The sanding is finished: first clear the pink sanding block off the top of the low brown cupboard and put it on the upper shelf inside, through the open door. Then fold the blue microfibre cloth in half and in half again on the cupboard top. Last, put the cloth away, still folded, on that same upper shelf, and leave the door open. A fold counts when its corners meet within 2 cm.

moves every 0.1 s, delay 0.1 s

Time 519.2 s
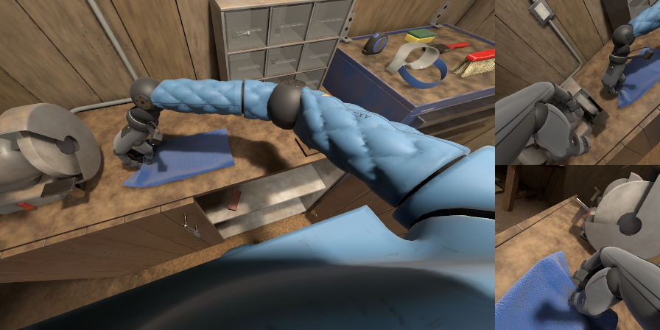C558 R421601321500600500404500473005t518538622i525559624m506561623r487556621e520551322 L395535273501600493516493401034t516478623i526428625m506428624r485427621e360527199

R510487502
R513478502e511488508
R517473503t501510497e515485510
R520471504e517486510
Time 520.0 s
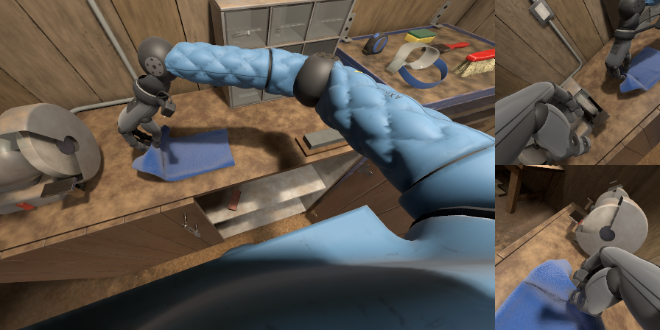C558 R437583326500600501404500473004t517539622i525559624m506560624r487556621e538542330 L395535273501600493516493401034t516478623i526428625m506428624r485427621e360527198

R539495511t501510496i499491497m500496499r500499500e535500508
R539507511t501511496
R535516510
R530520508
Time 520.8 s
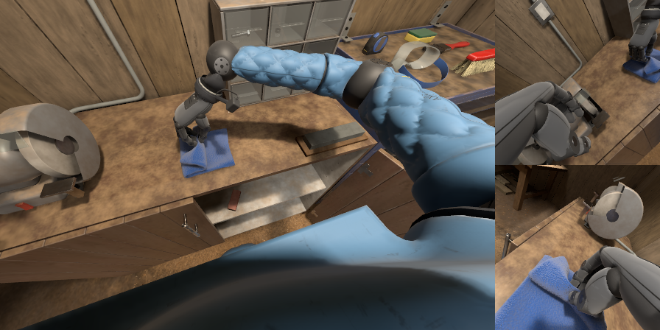C558 R463592334500600500404500473004t517539622i525559624m506559624r487555621e562549332 L395535273501600493516493401034t516478623i526428625m506428624r485427621e360527198

R504503500
hold
hold
R501499500
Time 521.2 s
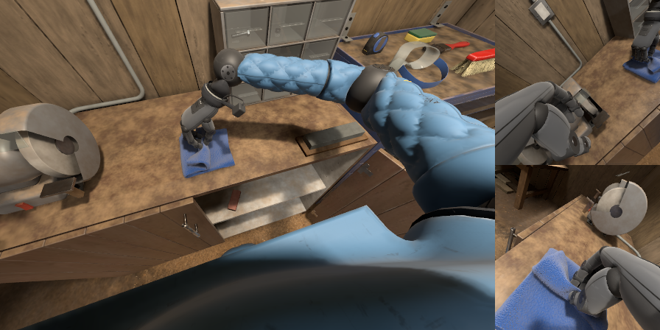C558 R465594334500600500404500473004t517539622i525559624m506559624r487555621e563550332 L395535273501600493516493401034t516478623i526428625m506428624r485427621e360527198

hold
hold
R506499499
R510499499
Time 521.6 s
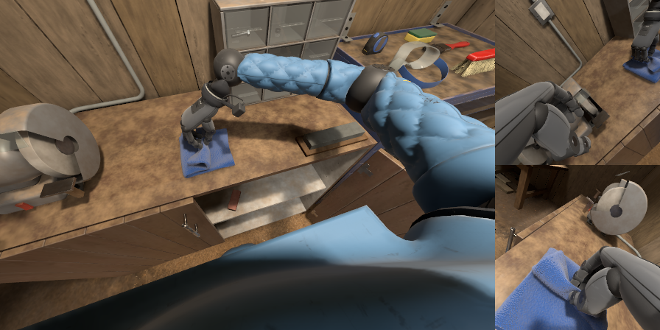C558 R465594334500600500404500473004t517539622i525559624m506559624r487555621e564550332 L395535273501600493516493401034t516478623i526428625m506428624r485427621e360527198

R509498499t501505498i500496498m500500499r500503500
Rt500494501i500505500m500506501r499509500
R501499499t500486501i501510500m500510500r499510499
Rt499485502i501511501m500510501r499509500
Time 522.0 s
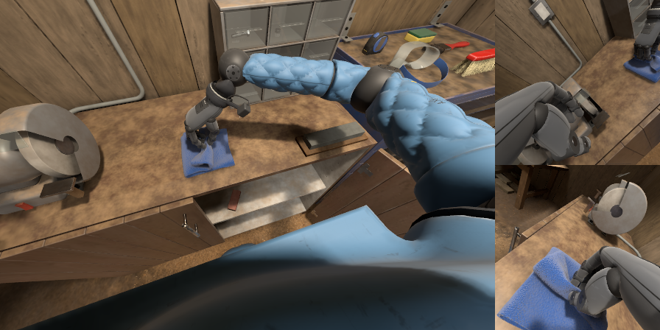C558 R467594334500600500404500473009t517536623i525561624m506563624r486560621e565550332 L395535273501600493516493401034t516478623i526428625m506428624r485427621e360527198

Rm500506500r499509500
Rt500495500i500503500
Rt500499500
Rr500501500
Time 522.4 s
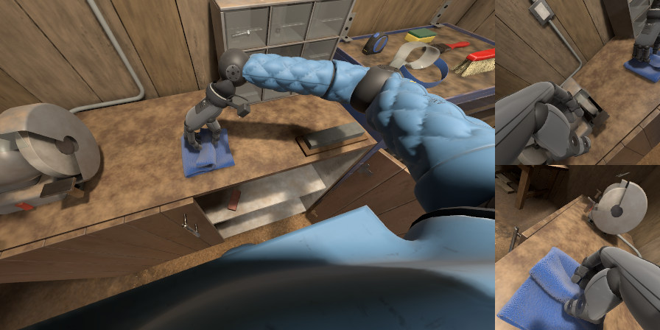C558 R467594334500600500404500473031t517523624i526570625m506570624r485570621e565550332 L395535273501600493516493401034t516478623i526428625m506428624r485427621e360527198

hold
Rt500498500i500502500m500502500r500502500
R499499499502500496500t500492499i501508500m500508500r499508500
R497499499503500491500t500487499i501513500m500513500r499513500e481486503
R496499498503500488500t500489500r499511500
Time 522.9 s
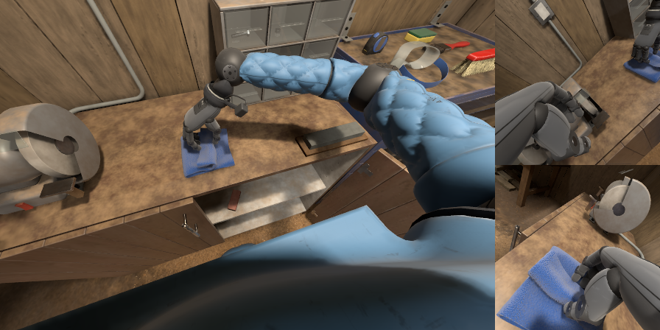C558 R467594334507600502404507473044t517517623i526577625m506577624r485577621e561547332 L395535273501600493516493401034t516478623i526428625m506428624r485427621e360527198

R497499497503500488500t500493500
R497500497504500489500
R498500499504500490500i500501500m500501500r500501500
R504499500502500494500
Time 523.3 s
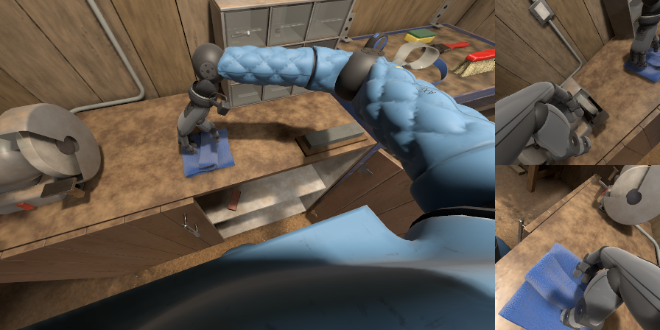C558 R465595334524597507407525474057t517510623i527583624m506584624r484584621e552542333 L395535273501600493516493401034t516478623i526428625m506428624r485427621e360527198

R511497502
R518496504500500500500
R522495506
R524495506
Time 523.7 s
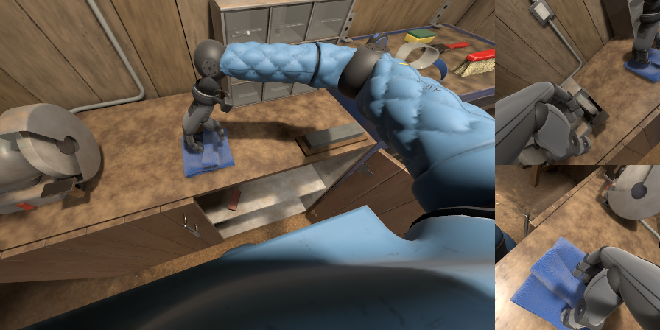C558 R472594336526596508407527474057t517510623i527584625m506584624r484584621e557541333 L395535273501600493516493401034t516478623i526428625m506428624r485427621e360527198

R524495506
R524494506
R524494506
R525495507e520495498
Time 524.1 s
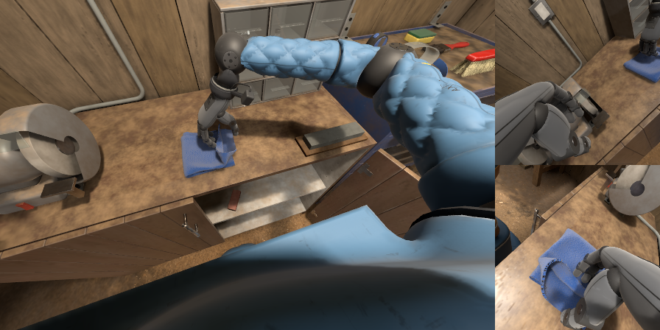C558 R482592339526596508407527474057t517510623i527584625m506584624r484584621e567541333 L395535273501600493516493401034t516478623i526428625m506428624r485427621e360527198

R524494506
R522489506
R518484504
R513483503
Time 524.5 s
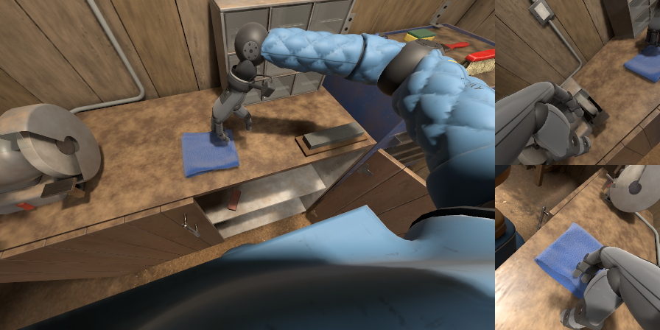C558 R492588342526596508407527474057t517510623i527584625m506584624r484584621e576538332 L395535273501600493516493401034t516478623i526428625m506428624r485427621e360527198

R507485501
R503491500
hold
hold
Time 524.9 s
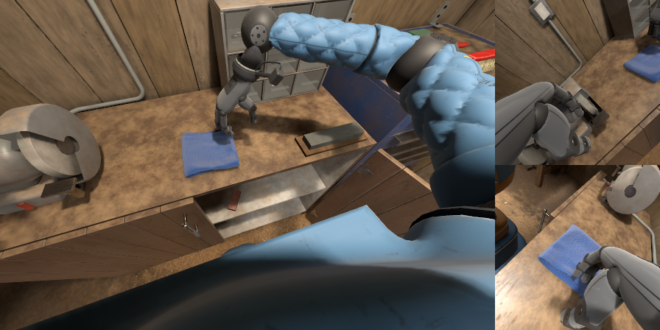C558 R493584342526596508407527474057t517510623i527584625m506584624r484584621e577537331 L395535273501600493516493401034t516478623i526428625m506428624r485427621e360527198

R501498499
R501499499t500498500i500502500m500502500r500502500
R502501499t500492500i501508500m500508500r499508500
R503504499499500502500t500489500i501511500m500511500r499511500
R505508500499501504500
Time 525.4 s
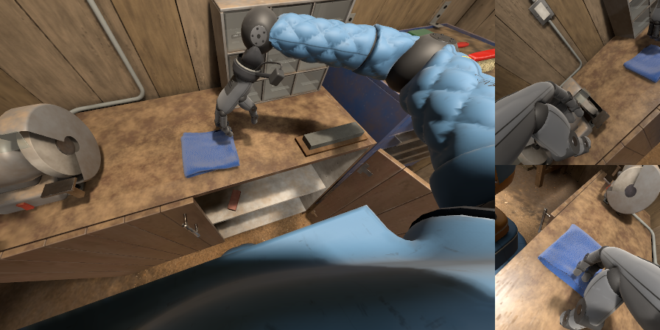C558 R494585342525597507407526474071t516503624i528591625m506591624r483591621e578538331 L395535273501600493516493401034t516478623i526428625m506428624r485427621e360527198

R507513500499501505500
R508517500498501507500
R508519500498501508500
R508517499498501507500
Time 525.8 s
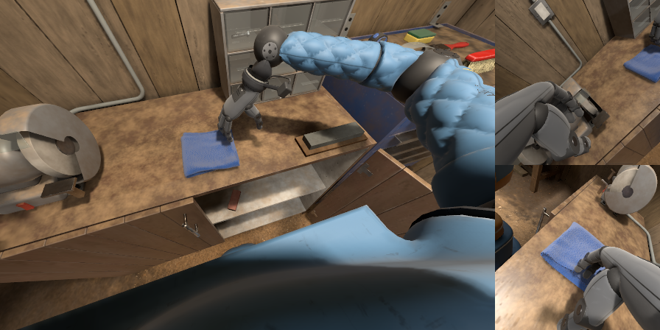C558 R496592342515599504405516475080t516499623i528595625m506595624r483595621e585544329 L395535273501600493516493401034t516478623i526428625m506428624r485427621e360527198

R507514499498501506500
R505510500499501504500
R503506499500501502500
R502502499
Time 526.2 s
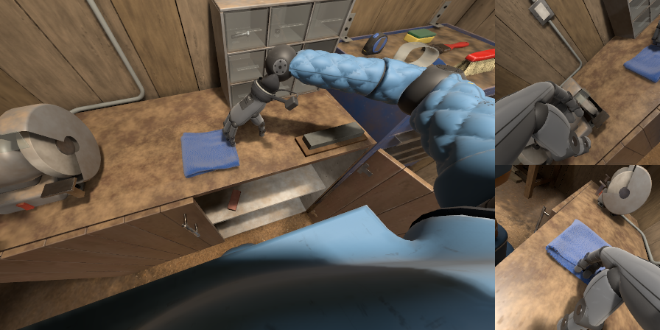C558 R498598342509600502403509476080t516498623i528595625m506595624r483595621e589548326 L395535273501600493516493401034t516478623i526428625m506428624r485427621e360527198

R501499499500500501500
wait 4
R500499499
hold
hold
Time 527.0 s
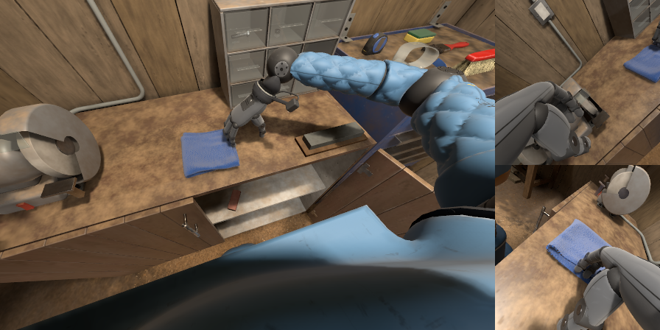C558 R498598342508600502403509476080t516498623i528595625m506595624r483595621e589548326 L395535273501600493516493401034t516478623i526428625m506428624r485427621e360527198

hold
R500504499
R500508499
R501507499e498500501
R501505499
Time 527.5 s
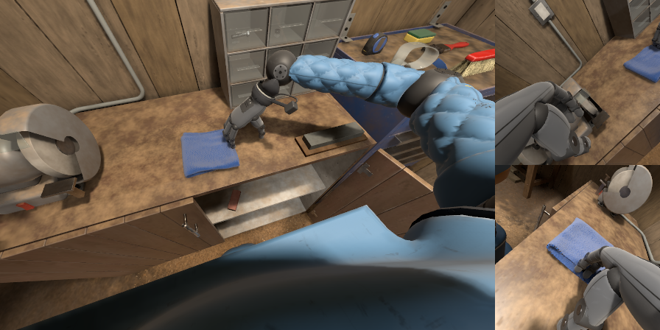C558 R497600342508600502403509476080t516498623i528595625m506595624r483595621e589548326 L395535273501600493516493401034t516478623i526428625m506428624r485427621e360527198

hold
R501501499
hold
hold
R501500500
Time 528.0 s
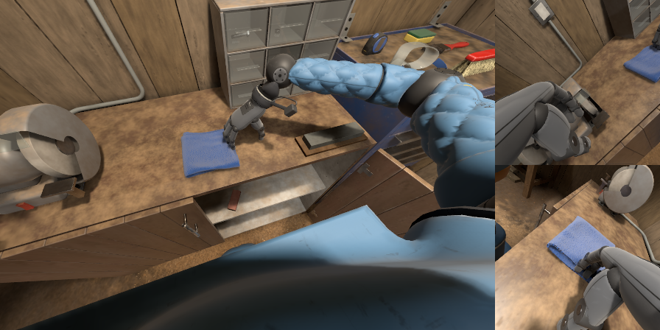C558 R497601342508600502403508476080t516498623i528595625m506595624r483595621e589548326 L395535273501600493516493401034t516478623i526428625m506428624r485427621e360527198

R500500502500499499500
R500500503
R500500504500499499500
R500500505m500500501
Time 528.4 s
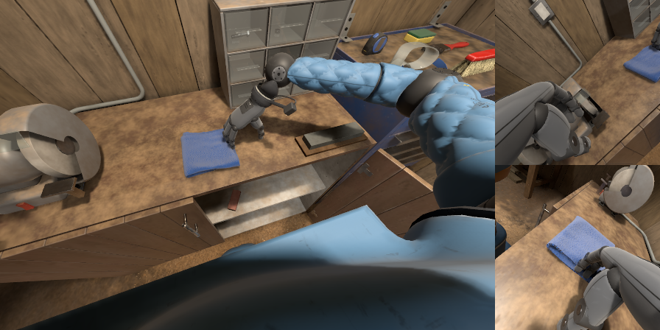C558 R497601343508600502404508475080t516498623i528595625m506595624r483595621e588549327 L395535273501600493516493401034t516478623i526428625m506428624r485427621e360527198

R500500504500499500500
Ri500500501
R501500500
hold
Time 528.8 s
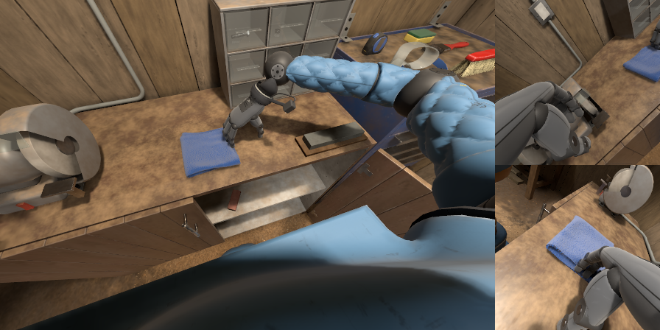C558 R497601345508600502404508474080t516498623i528595625m506595625r483595621e587549327 L395535273501600493516493401034t516478623i526428625m506428624r485427621e360527198

hold
R501498500
R501495500t500504500i500500499m500498499r500497500
R501489500t500510500i500495499m500492499r501492500
R499484498t500513500i499491499m500489499r501488500
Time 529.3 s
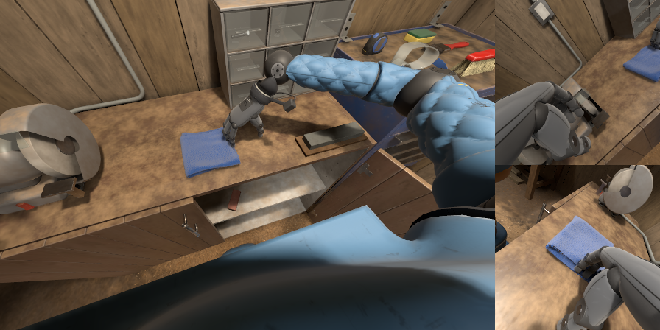C558 R497600345508600502404508474077t516500623i528594625m506594625r483594621e587548327 L395535273501600493516493401034t516478623i526428625m506428624r485427621e360527198

R495486496499500505500t500513500i499489500m500488500r501488500
R490491493497499510500t500512500i499487500m500488500r501488500
R488497492496499512500t500510500i499487500m500488500r501488500
R486501491496499513500t500508500i499489500m500490500r500495500
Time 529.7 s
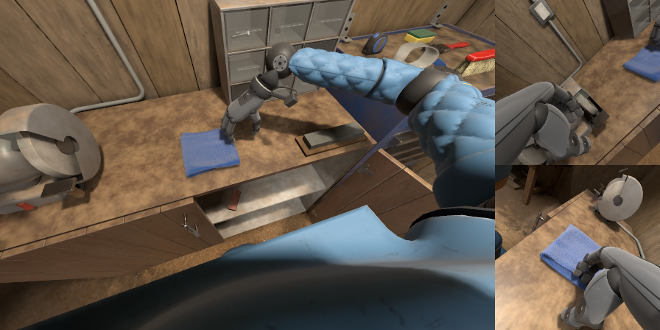C558 R493595343498600499404498473048t516516623i527580625m506579624r485579621e588550326 L395535273501600493516493401034t516478623i526428625m506428624r485427621e360527198

R486503491496499513500t501502500i500499500m500499500r500496500
R488503492497499512500t500498500i500499500m500499500r500498500
R492502495498499509500t500498500
R496501496499500505500t500505499i500495499m500497500
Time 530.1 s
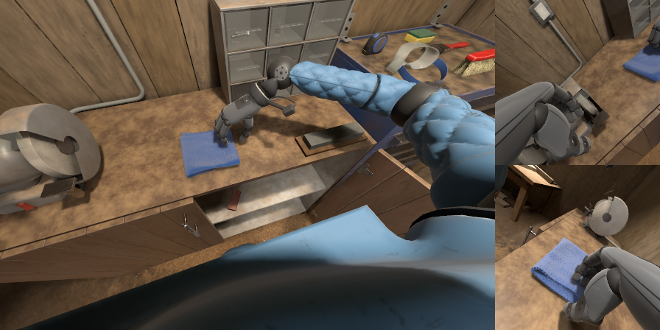C558 R486597339480598494406479472039t517519623i526575625m506574624r485573621e589556324 L395535273501600493516493401034t516478623i526428625m506428624r485427621e360527198

R498500497499500502500t500502500i500498500m500499500r500499500
R500499499t500503500i500499500
Rt501508499i500496500m500498500
Rt500501500i500499500m500500501
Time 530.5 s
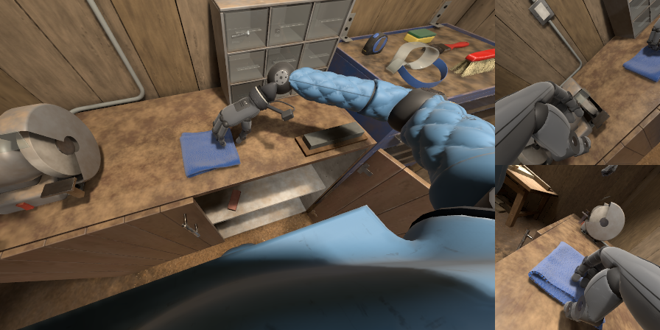C558 R485597339477597493407476472034t517522623i526572624m506572624r485572621e589557324 L395535273501600493516493401034t516478623i526428625m506428624r485427621e360527198

Rt500506499i500496500m500498500
Rt499496501i500502500m500500501
Rm500500499
Rt500496501m500501500
R501499499
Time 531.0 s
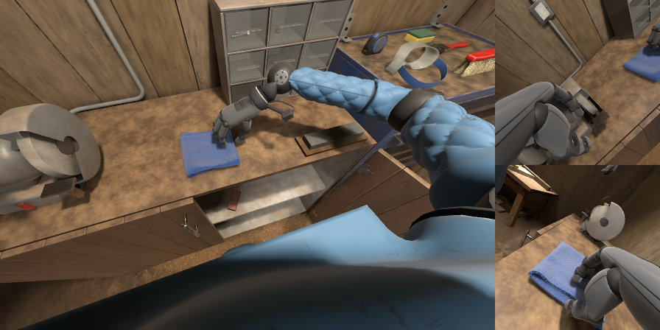C558 R485597339477597493407476472032t516523624i526571624m506571624r485572621e589557324 L395535273501600493516493401034t516478623i526428625m506428624r485427621e360527198

R501504499
R502509498
R502510498
R502507498e500501500
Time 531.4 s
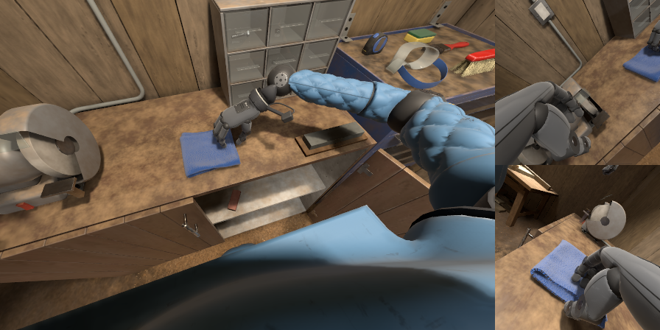C558 R486600338477597493407476472033t517522624i526572624m506572625r485572621e589559323 L395535273501600493516493401034t516478623i526428625m506428624r485427621e360527198

R501503499
Rm500499500
hold
Ri500499501
Rt500502500i500498501m500497500r500498500
R500500498501500500500t500504500i500499500m500499500r500495500
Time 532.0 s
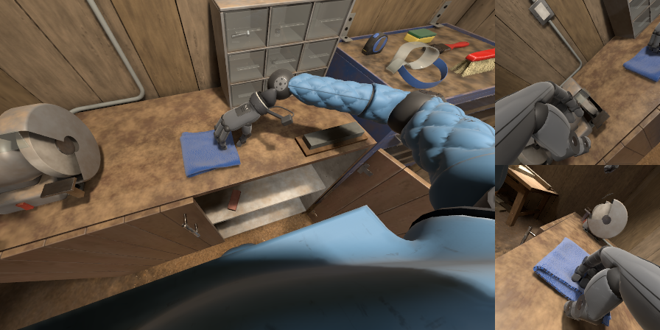C558 R486601338477597493407476472032t517522624i526571625m506572625r485571621e589558324 L395535273501600493516493401034t516478623i526428625m506428624r485427621e360527198

R499500498t500509498i500497499m500497499r501494500
R499500498500501501500t500512497i500494498m500496499
R499500498500501502500t501511497m500496499r500497500
R500500499499500503500
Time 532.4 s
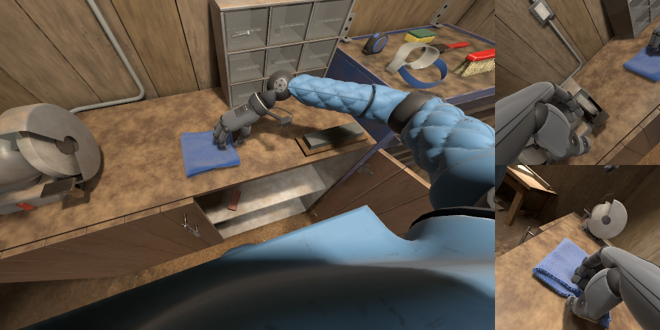C558 R485601338475597494407475473017t517534621i525567624m506568624r486566621e589559323 L395535273501600493516493401034t516478623i526428625m506428624r485427621e360527198

R500500499499500503500i500497500m500498500r500498500
R500500499499500503500t500502500i500497500m500498500
R500499499499500504500
R500500499499500505500t500502500i500497500m500498500r500498500
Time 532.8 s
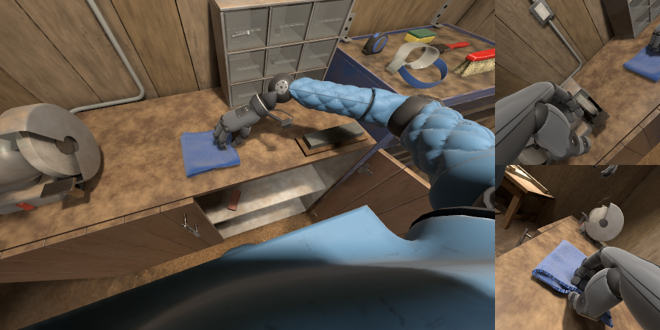C558 R484601338470595492409469473011t518537621i525564624m506566623r486564621e590561322 L395535273501600493516493401034t516478623i526428625m506428624r485427621e360527198

R500500499498500505500t500503500m500498500
R499500499498500505500i500497500m500498500r500498500
R499500499499500505500t500503500i500497499m500498500r500498500
Ri500497499m500497500r500498500
